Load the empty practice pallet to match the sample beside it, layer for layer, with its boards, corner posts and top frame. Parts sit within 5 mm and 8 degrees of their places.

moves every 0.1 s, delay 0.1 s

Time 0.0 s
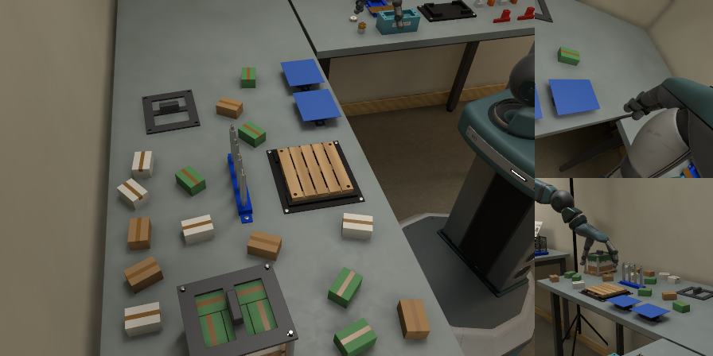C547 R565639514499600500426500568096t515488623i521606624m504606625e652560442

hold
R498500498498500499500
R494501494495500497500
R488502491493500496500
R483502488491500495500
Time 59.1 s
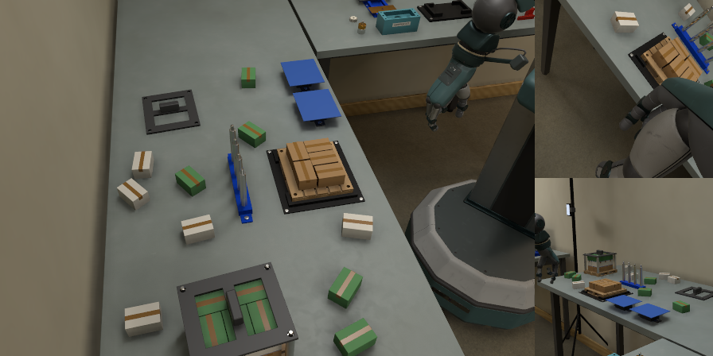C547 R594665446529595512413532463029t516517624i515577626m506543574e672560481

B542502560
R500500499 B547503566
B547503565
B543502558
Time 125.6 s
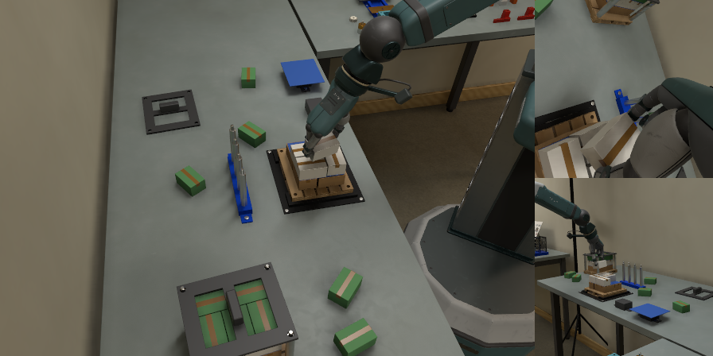C547 R522659425499596529419516443037t515511624i515582625m506544563e625573447

R476509540498512499500
R485515526499507500500
R493511513500503500500
hold
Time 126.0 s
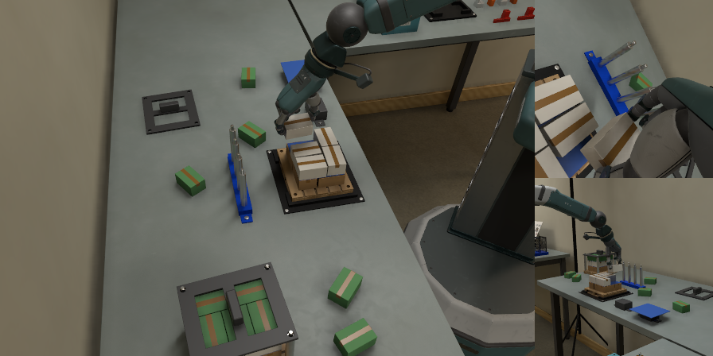C547 R512663442506597525410516459037t515511624i515582625m506544563e617579452

hold
hold
R500510501499502501500
R499521501498504502500
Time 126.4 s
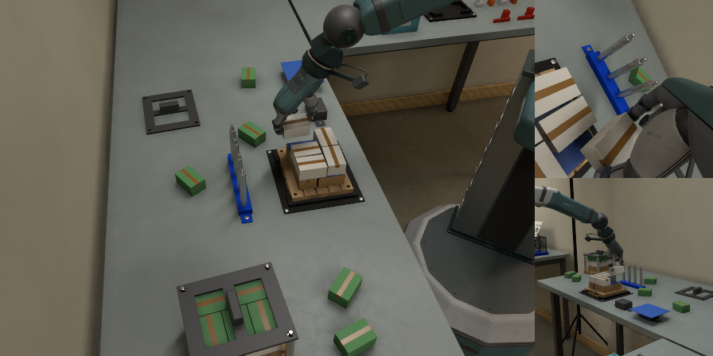C547 R511664443506597525410516459037t515511624i515582625m506544563e616580453

R499523501
R500518500
R500513498
R500508497
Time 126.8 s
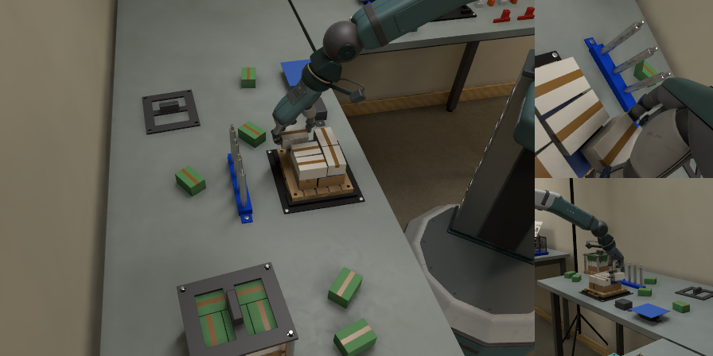C547 R511673444505597523408514462037t515511624i515582625m506544563e614582453

R501504496
R502502497500500500500t501509500i500491500
R501501498t500503500i500497500
Rt500499500i500501500
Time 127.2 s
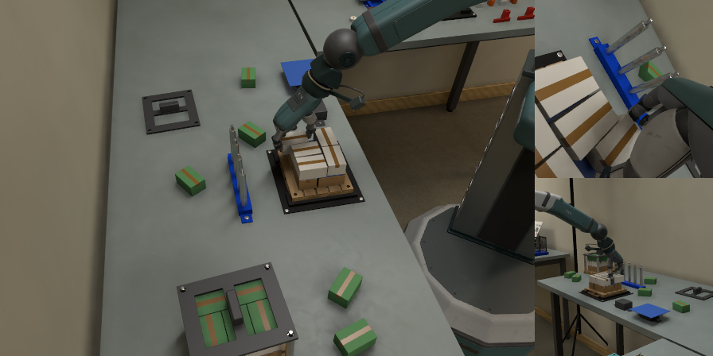C547 R511675442505597522409514462037t515511624i515583625m506544563e614582452

Rt500497500i500503500
Rt500497500i500503500
hold
Rm500500502
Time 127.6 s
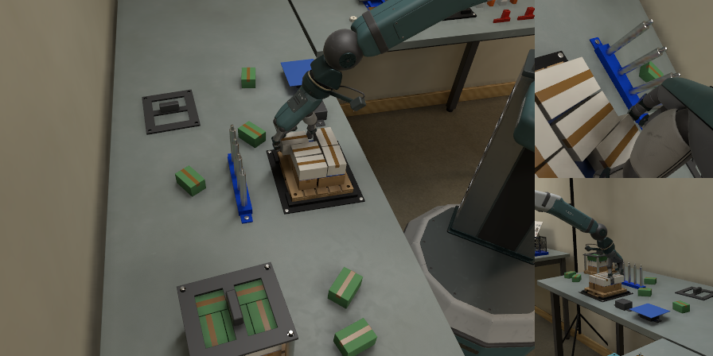C547 R511675442505597522409514462042t515508624i515585625m506544563e614583452

Rm500499506
Rm500498507
Rm500499507
Rm500500505
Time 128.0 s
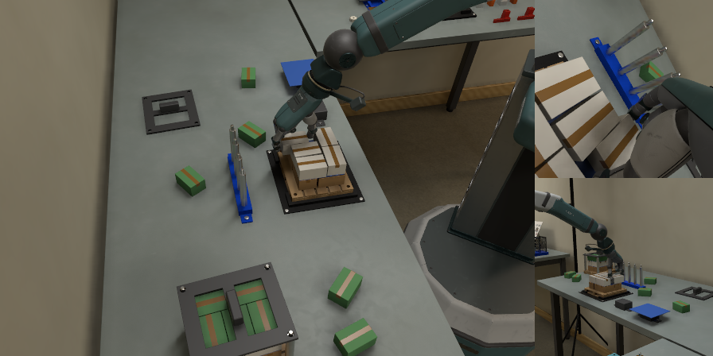C547 R511675442505597522409514462042t515507624i515586625m506543569e614583452

hold
Rm500501502
R500499501500500499500
R498492503501500495500
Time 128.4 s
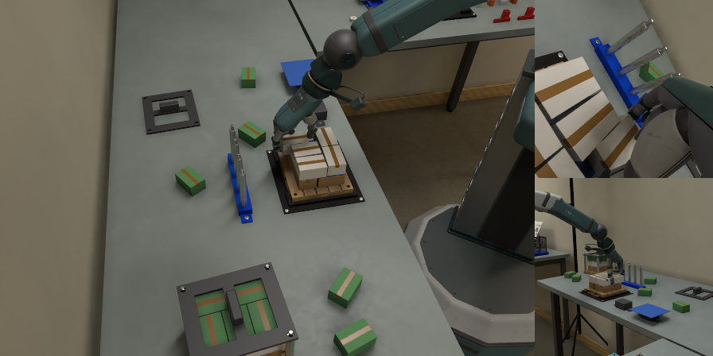C547 R511675442505597522409514462043t515507624i515586625m506543574e614583452

R496485506501500492500
R498489505501500494500
R502496502
R507500501
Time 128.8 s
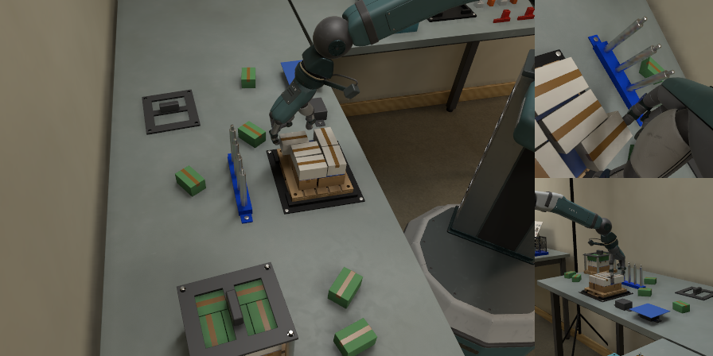C547 R511671444514596524410522462043t515507624i515586625m506544574e612584452

R510500502
R510499502
R508500502
R504500501
